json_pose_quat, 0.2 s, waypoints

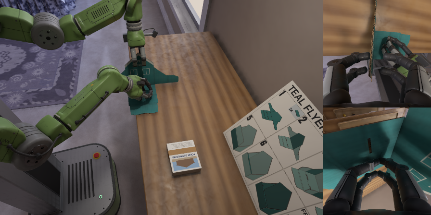R 488 108 762, 56 35 -75, 9 88 47, 0, tips 17 0 143, 18 9 148, -18 6 147, -18 -5 147. L 475 179 864, -1 -21 -98, -8 -97 21, 24, tips 18 19 130, 18 -20 131, -18 -30 131, -18 16 130. Base. Camera 369 -500 1406, 19 60 -78, 96 -28 1
{"right": {"position": [0.488, 0.108, 0.762], "rotation": [0.277, 0.113, 0.928, 0.221], "gripper": 0.000, "thumb": [0.017, 0.000, 0.143], "index": [0.018, 0.009, 0.148], "middle": [-0.018, 0.006, 0.147], "ring": [-0.018, -0.005, 0.147]}, "left": {"position": [0.475, 0.179, 0.864], "rotation": [0.106, 0.994, -0.041, -0.001], "gripper": 0.024, "thumb": [0.018, 0.019, 0.130], "index": [0.018, -0.020, 0.131], "middle": [-0.018, -0.030, 0.131], "ring": [-0.018, 0.016, 0.130]}, "base": [0.000, 0.000, 0.000]}

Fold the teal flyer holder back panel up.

{"right": {"position": [0.486, 0.107, 0.752], "rotation": [0.275, 0.113, 0.930, 0.215], "thumb": [0.018, 0.006, 0.140], "index": [0.018, -0.012, 0.138], "middle": [-0.018, -0.013, 0.137], "ring": [-0.018, 0.013, 0.137]}, "left": {"position": [0.476, 0.172, 0.867], "rotation": [0.105, 0.992, -0.066, -0.007], "gripper": 0.010, "thumb": [0.018, 0.017, 0.127], "index": [0.018, -0.007, 0.125], "middle": [-0.018, -0.018, 0.126], "ring": [-0.018, 0.007, 0.125]}}
